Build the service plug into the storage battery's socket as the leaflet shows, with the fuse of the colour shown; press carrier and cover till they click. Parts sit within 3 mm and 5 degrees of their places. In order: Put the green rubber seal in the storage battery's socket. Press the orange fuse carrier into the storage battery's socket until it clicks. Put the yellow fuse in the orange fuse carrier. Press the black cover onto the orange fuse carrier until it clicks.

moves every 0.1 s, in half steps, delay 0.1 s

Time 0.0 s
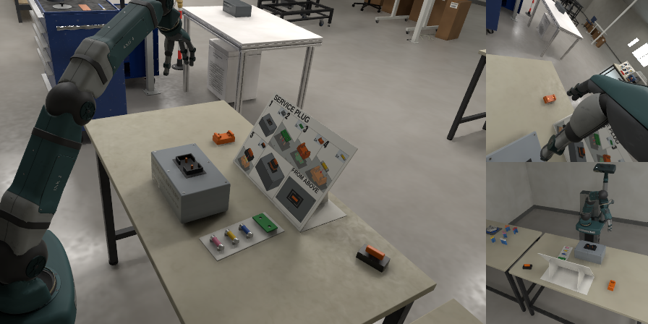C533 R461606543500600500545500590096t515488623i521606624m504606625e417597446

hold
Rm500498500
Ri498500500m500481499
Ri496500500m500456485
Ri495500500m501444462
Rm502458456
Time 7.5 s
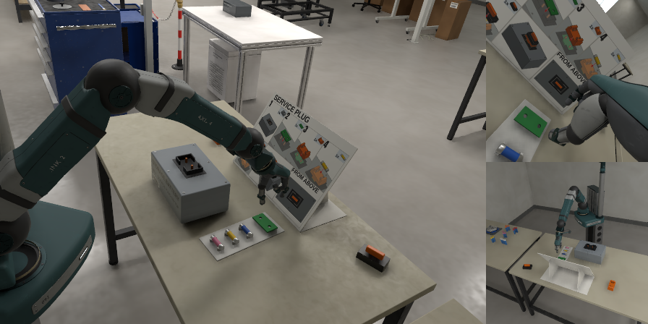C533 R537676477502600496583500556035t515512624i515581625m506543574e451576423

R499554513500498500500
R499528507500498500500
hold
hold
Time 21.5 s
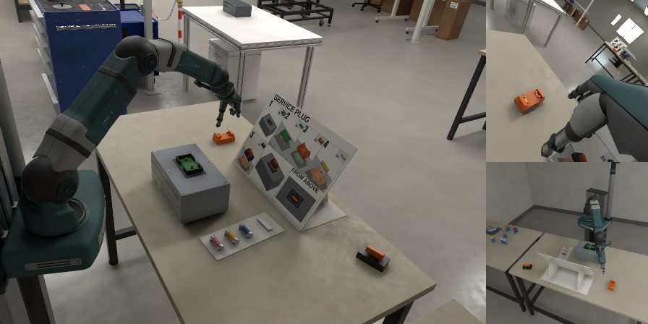C533 R503667582493599509567498574066t516492624i515601625m506543574e445582484

R496544552520524516500
R495548554522526517500
R493550555520526517500
R492548553520524517500
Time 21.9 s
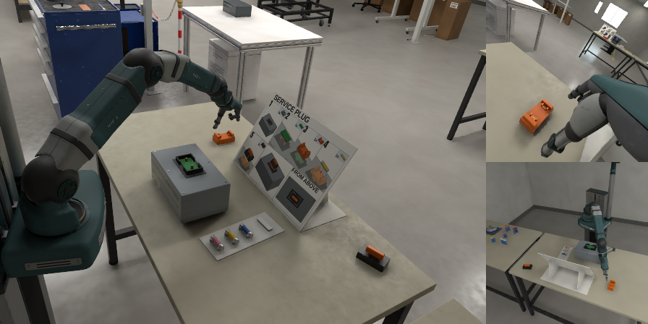C533 R502676594484595525579498561066t516492624i515601625m506543574e447593491

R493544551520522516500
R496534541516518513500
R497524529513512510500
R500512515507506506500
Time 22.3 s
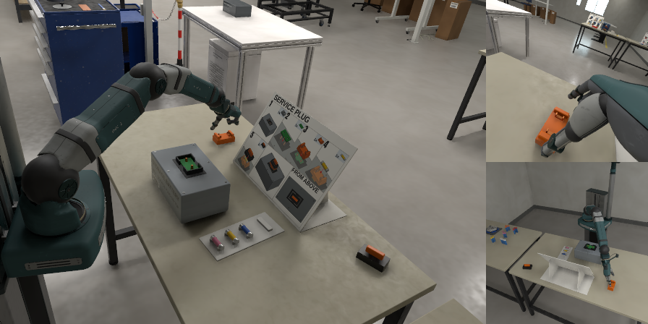C533 R500684603479590538587500550066t516492624i515601625m506543574e448602496

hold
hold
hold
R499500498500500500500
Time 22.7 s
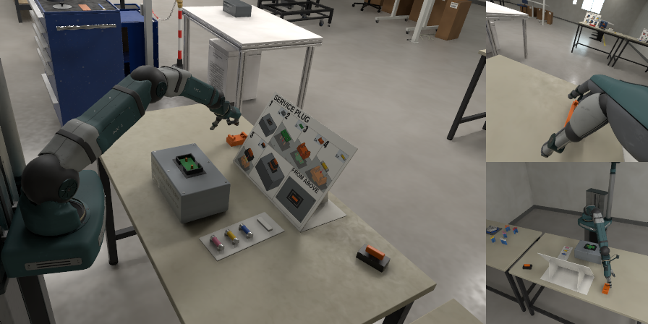C533 R500684604478589539587500549066t516492624i515601625m506543574e448603497

R506500498
R534498498497500497500
R562500497494500496500
R567502495492500497500
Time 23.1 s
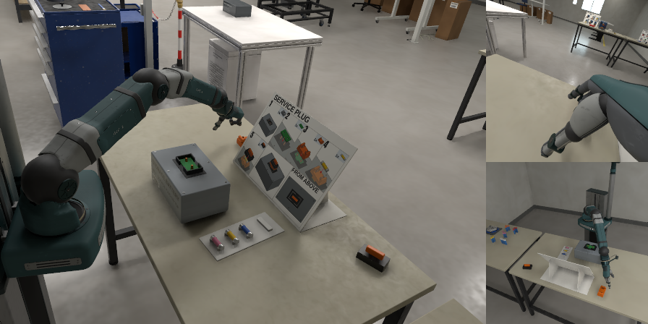C533 R507684603480591537588500548066t516492624i515601625m506543574e450607497

R558500493494500496500
R534498494497500497500
hold
hold
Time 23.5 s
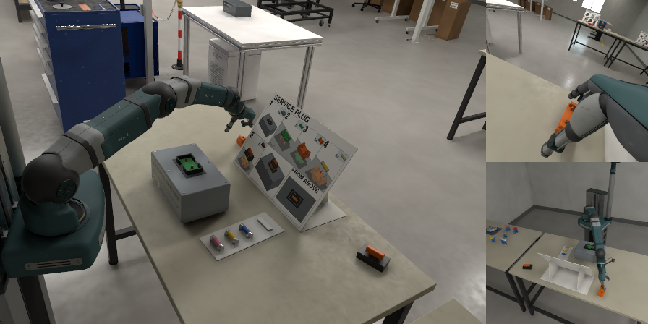C533 R515685602481592534587500548066t516492624i515601625m506543574e454614497

R502500499
hold
R498496496
R484478487499496498500
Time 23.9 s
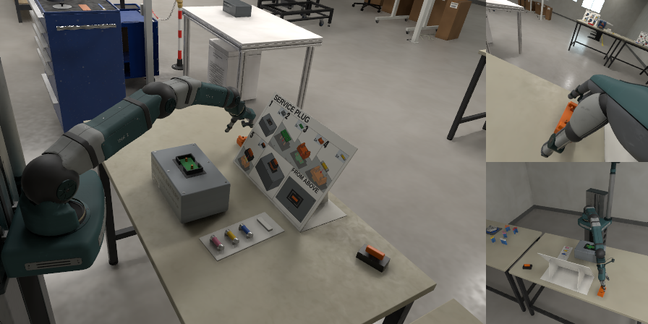C533 R515684602481592534588500548066t516492624i515601625m506543574e454613497

R468454477497494497500
R455432465494490496500
R448422459491488495500
R443420457491486495500
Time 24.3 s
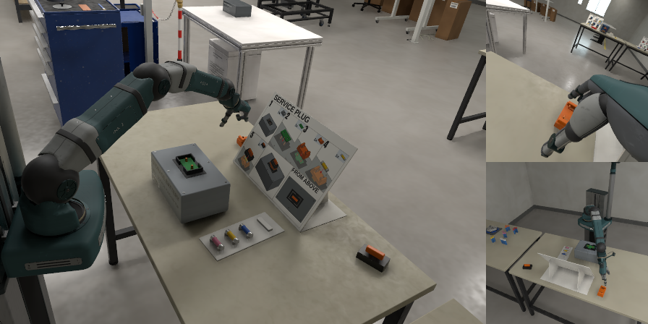C533 R508674597482594530585499553066t516492624i515601625m506543574e450600493

R438420457492486497500
R438420457492486497500
R439420459492486497500
R442422462494486496500
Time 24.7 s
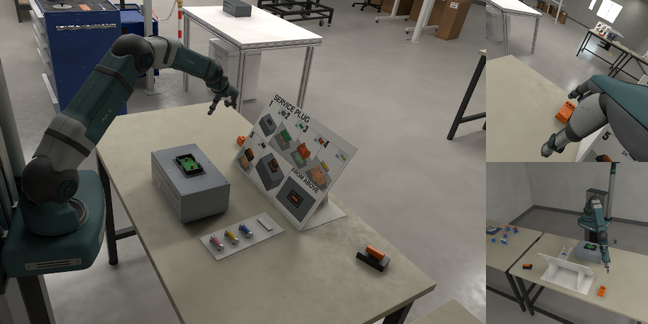C533 R494655586483596523578499562066t516492624i515601625m506543574e440576482

R445426463494486496500
R454440470492488497500
R467456479495492498500
R481476491
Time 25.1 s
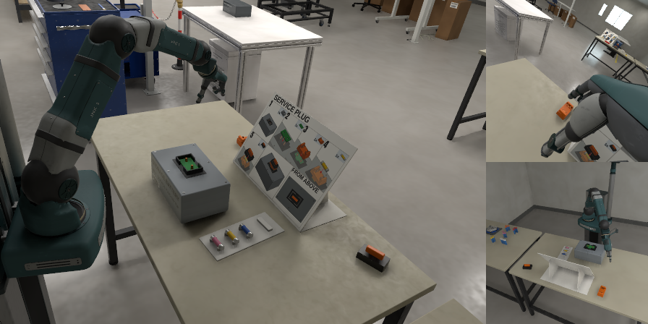C533 R485643580484597519573499568066t516492624i515601625m506543574e434568475

R492492497498498501500
hold
hold
B500500499
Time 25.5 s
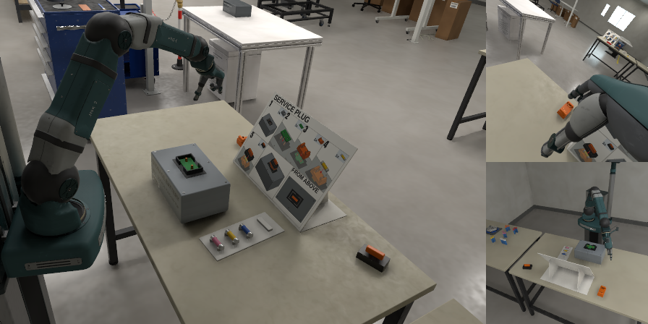C533 R484642579484597518573499569066t516492624i515601625m506543574e433566473

R500498500 B500500495
B500500488
B500500479
R502500499 B500500470
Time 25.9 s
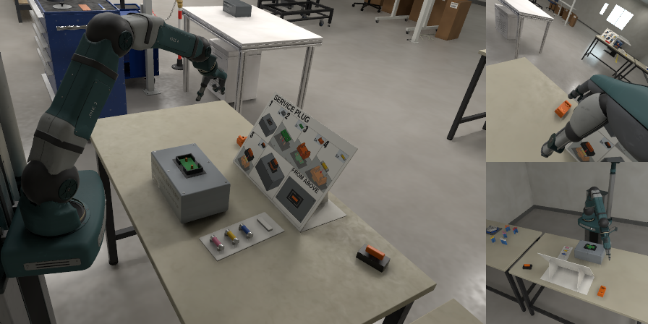C533 R487641577484597518574499567066t516492624i515601625m506543574e433566472

B500500461
R502500499 B500500454
B500500447
R501500497 B500500440
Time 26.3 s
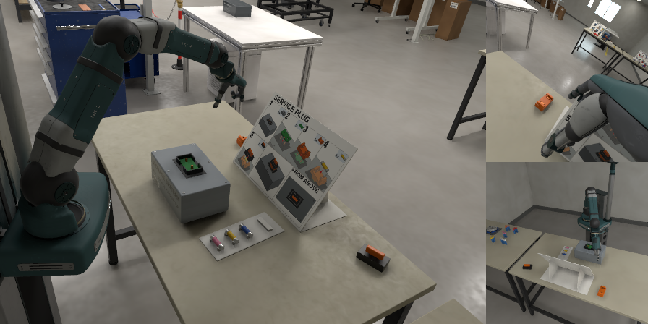C533 R508641562487597520583499556066t516492624i515601625m506543574e440566466

B500500434
R501498497 B500500429
B500500425
B500500421
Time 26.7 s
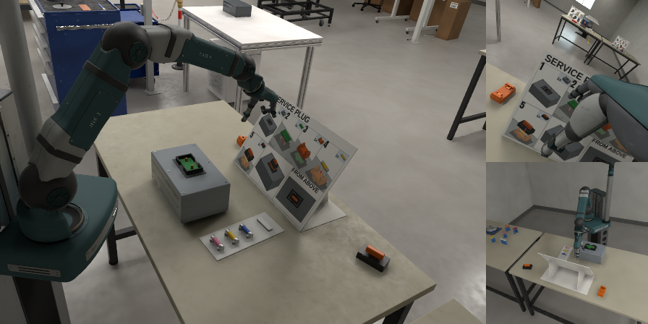C533 R531641539491597522592499540066t516492624i515601625m506543574e446566458

B500500419
B500500417
R501500497 B500500417
B500500417
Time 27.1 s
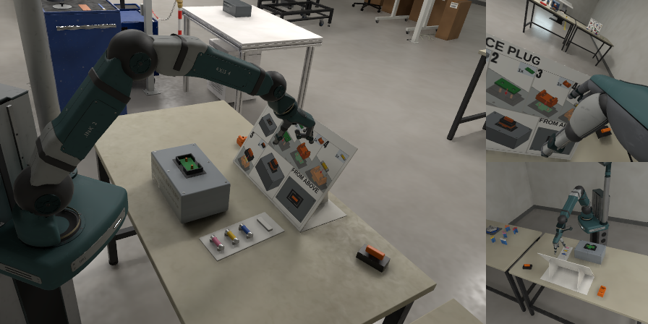C533 R554641502497597524599499517066t516492624i515601625m506543574e452566444

B500500417
B500500420
B500500423
R500500500 B500500427
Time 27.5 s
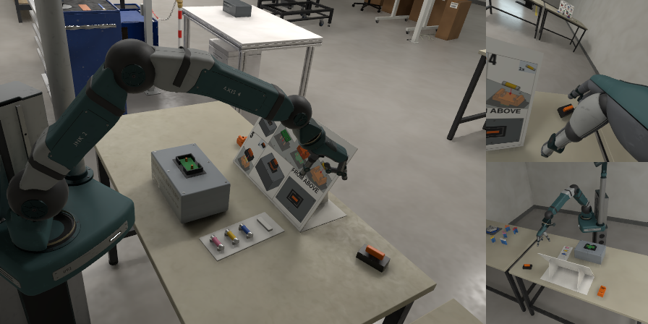C533 R569641456503597524599499490066t516492624i515601625m506543574e455566426

B500500432
B500500439
R498498501 B500500445
B500500452
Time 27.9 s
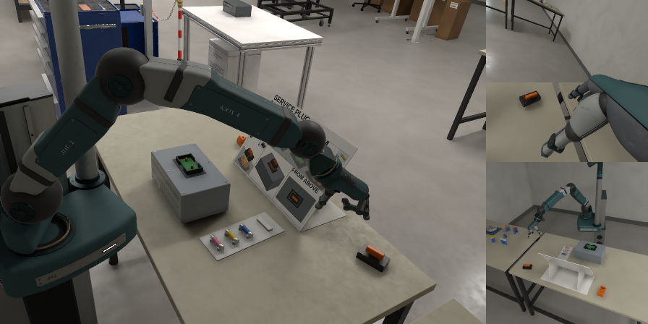C533 R572641422508597523596499471066t516492624i515601625m506543574e455566414

R500500500 B500500459
B500500467
R500500500 B500500476
B500500485
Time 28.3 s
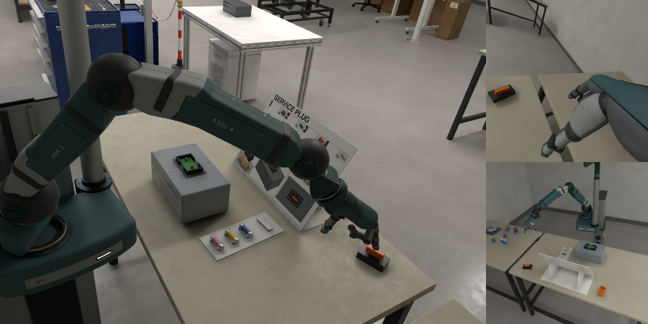C533 R571641404510597522592499462066t516492624i515601625m506543574e453566408

R499498503 B500500493
B495500502
R500500500 B485500512
B473500521
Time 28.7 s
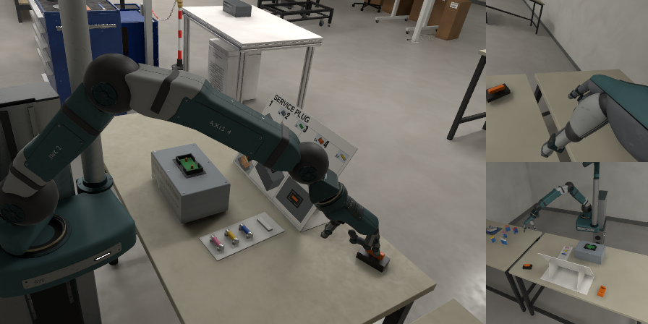C533 R570642406510597522592500462066t516492624i515601625m506543574e452566410

R496498506 B463499529
B453499537
B445498542
R498496501 B439498546
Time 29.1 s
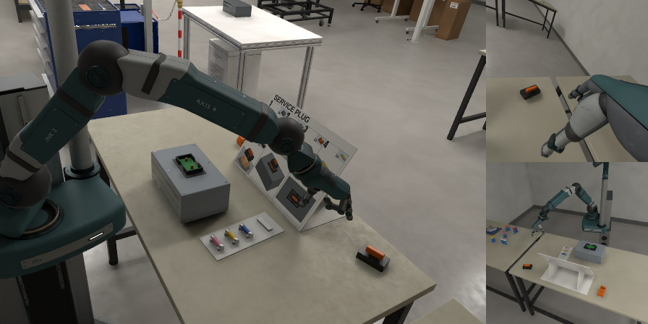C533 R558642440507597523596500471066t516492624i515601625m506543574e441566431

B435497549
B433497551
R498500501 B433497551
B436497548
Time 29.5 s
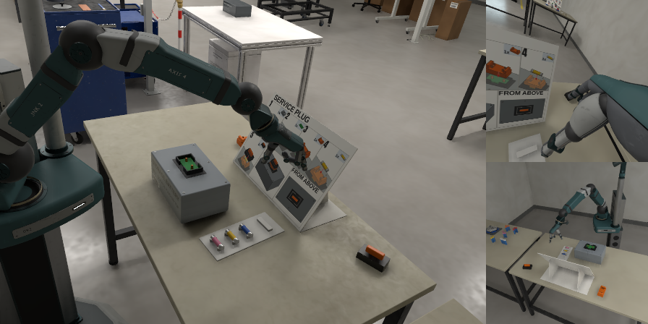C533 R535641486504597524599499486066t516492624i515601625m506543574e421566460

B440497545
B446498539
B455498532
R503500497 B465499526
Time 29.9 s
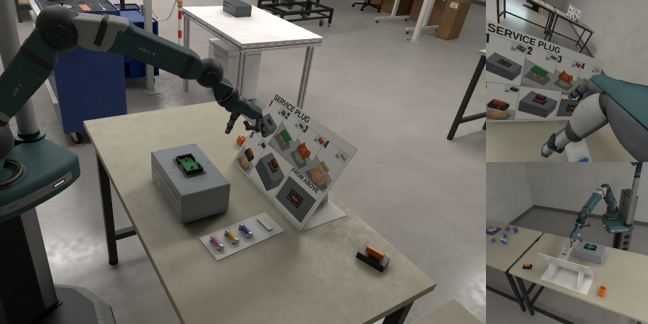C533 R511641520501597524600499498066t516492624i515601625m506543574e401566480

B476499517
R502502495 B488500508
B500500507
B513500518
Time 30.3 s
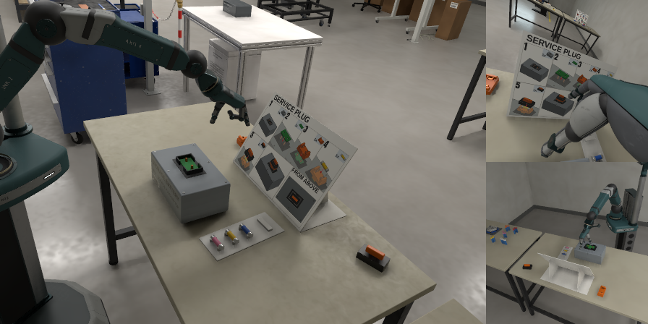C533 R504641529501597524600499502066t516492624i515601625m506543574e395566485

R502500504 B526500536
B536501552
R501502502 B543502564
B547503569
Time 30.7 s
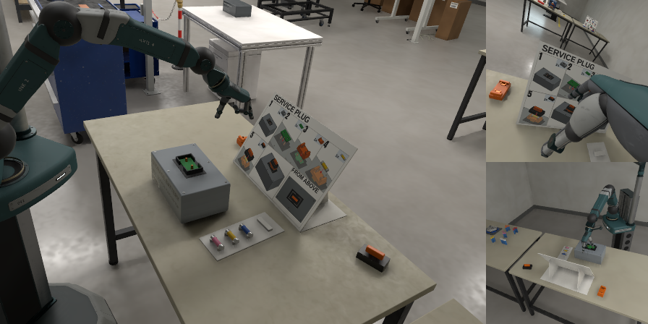C533 R508641546497597524599499515066t516492624i515601625m506543574e406566488

B547503567
B543502560
B535502549
B524501535
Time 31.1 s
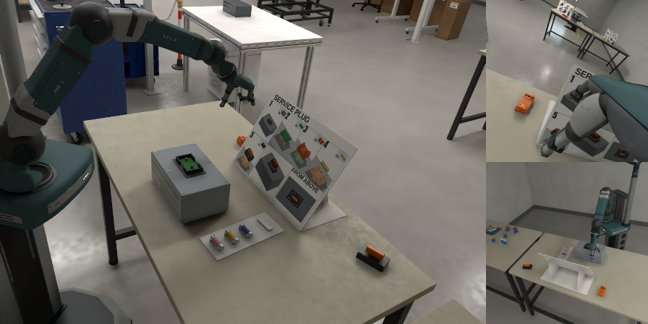C533 R510642567493597523595500531066t516492624i515601625m506543574e417566492

R498498501 B512500517
R501498497
hold
hold
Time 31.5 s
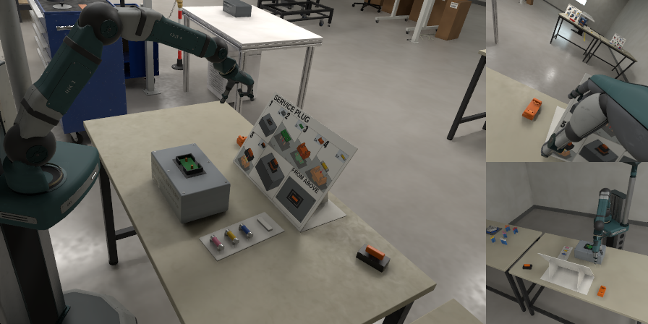C533 R509641573492597523593499536066t516492624i515601625m506543574e422566495

R500500500
hold
hold
hold
R510518519500498500500
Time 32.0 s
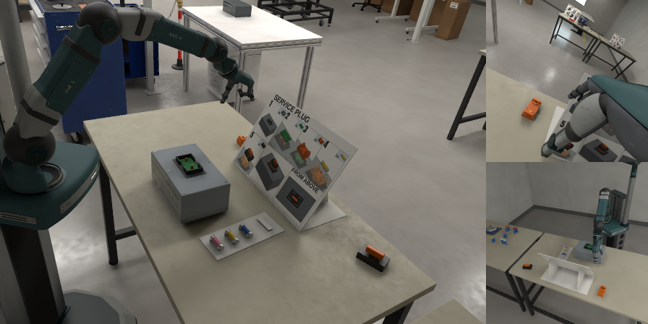C533 R510641573492597523593499535066t516492624i515601625m506543574e422566494

R521540539498496501500
R530560555497494499500
R533566562499492498500
R533570562499494498500
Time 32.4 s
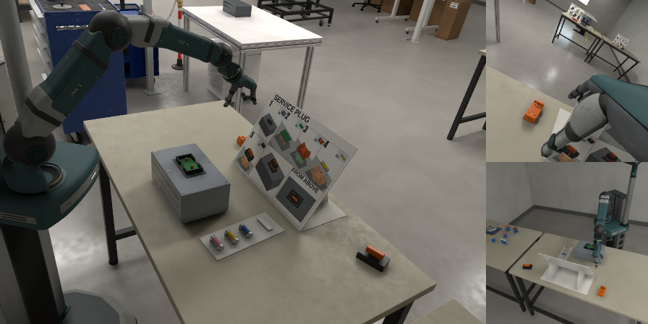C533 R514649580491597521592500538066t516492624i515601625m506543574e427573500

R533576562499494498500
R532578560499494498500
R531576556499494498500
R525580548499496498500
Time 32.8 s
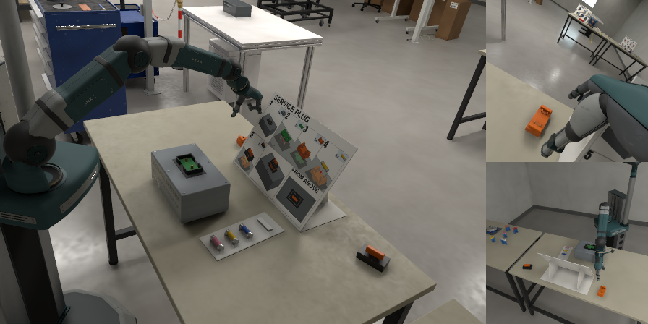C533 R522666594491598519590500543066t516492624i515601625m506543574e439596513

R519584540500496500500
R514570527
R506552513
R502528504
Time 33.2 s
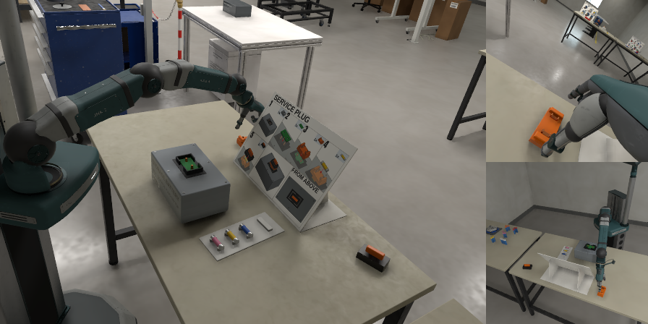C533 R525681601490598518589501545066t516492624i515601625m506543574e442610518

hold
hold
hold
R499516498
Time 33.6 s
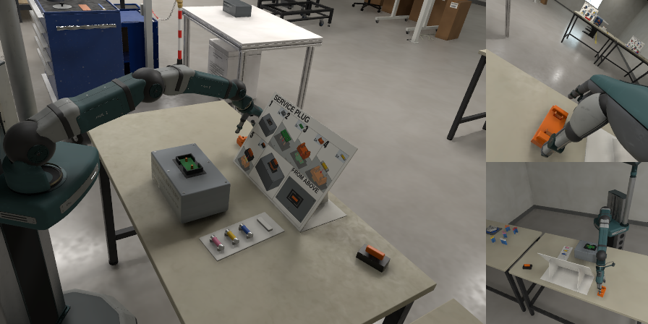C533 R525685602490598518589500545066t516492624i515601625m506543574e443613518

R500534496
R500544496
R499542498
R500532500501500497500
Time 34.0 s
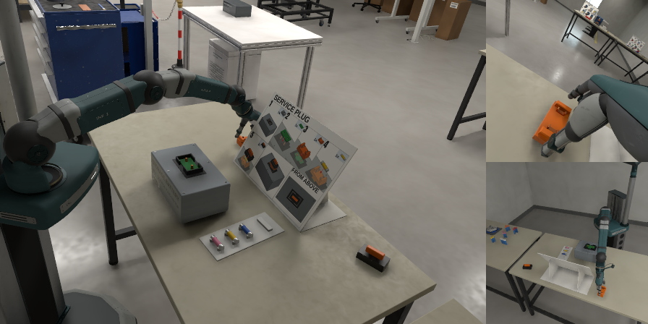C533 R525692601490598518589500545066t516492624i515601625m506543574e443616519

R499524498
R499512498500500500500
hold
hold
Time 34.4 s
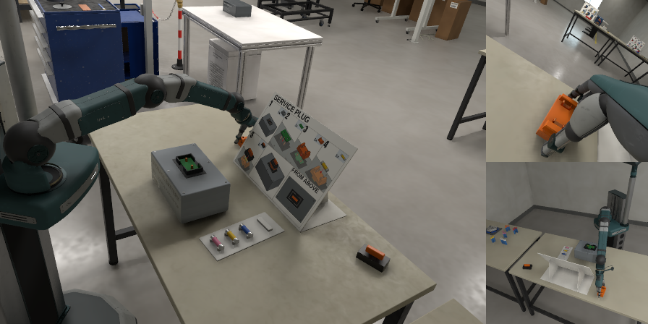C533 R525696601491598518589500545066t516492624i515601625m506543574e444618519

hold
Rt499505500i500496500
hold
Rt499505500i500496500
Rt500504500i500495500
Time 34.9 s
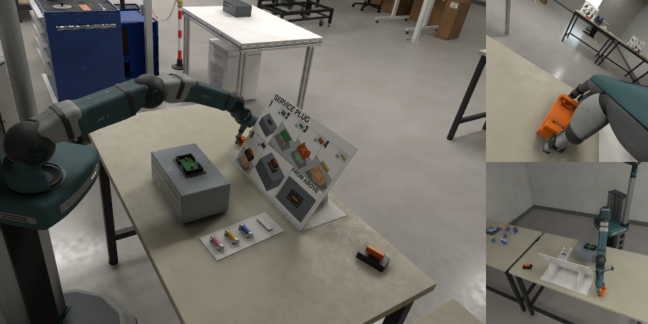C533 R525696601491598518589500545059t515496624i515597625m506543574e444618519

Rt500505500i500495500
Ri500495500
Rt500504500i500495500
Rt500502500i500497500
Rt500506501i500494501m500500498
Rt500508501i500493501m500500497
R491498499497496499500t500510501i500491501m500500497
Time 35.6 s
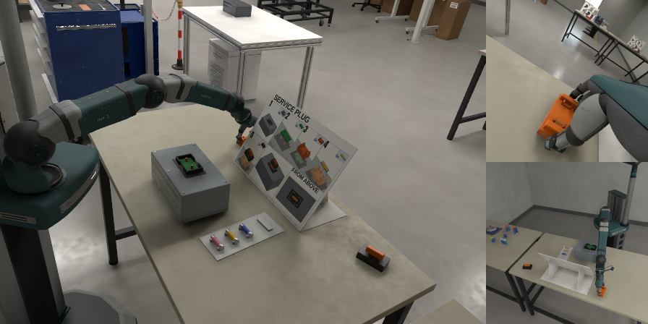C533 R525696601491598518589500545052t515500624i515592625m506544573e444618519

R474498500494488496500m500500497
R455498502491480493500m500500497
R438498503488474492500m500500497
R429498502485470491500m500500497
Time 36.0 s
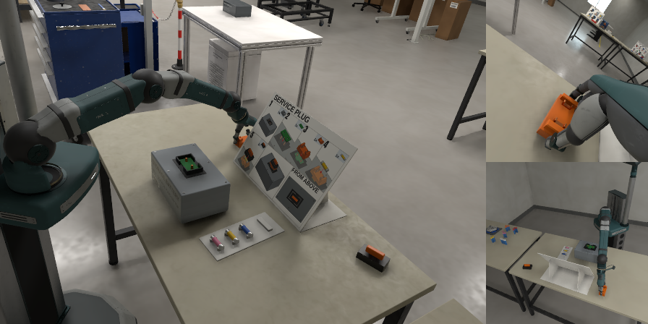C533 R519696601493599513584499554052t515501625i515592626m506544569e440609520

R426498499485468489500
R425498497486468488500m500500497
R427500497486468488500
R426500499488466488500m500500497
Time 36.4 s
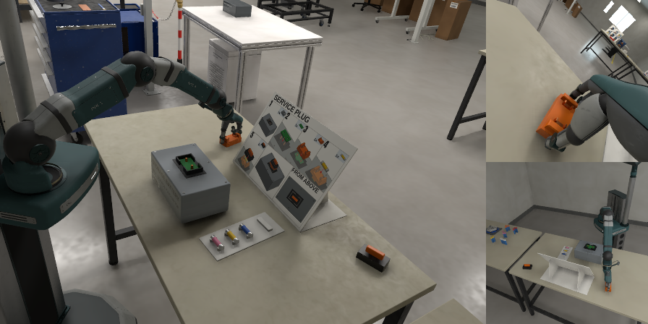C533 R505696601499600503571499570052t515501625i515592626m506544567e435601520

R426502501488468488500
R426502501490468487500
R426500499491468484500m500501498
R423500498491466484500
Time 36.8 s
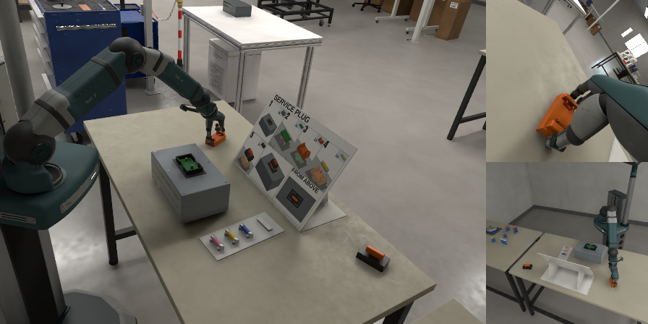C533 R488696600511599495549499587052t514501625i515592626m506544564e426590520

R423502498492468486500
R423502498494468485500
R421500499496468485500
R420500497495468483500
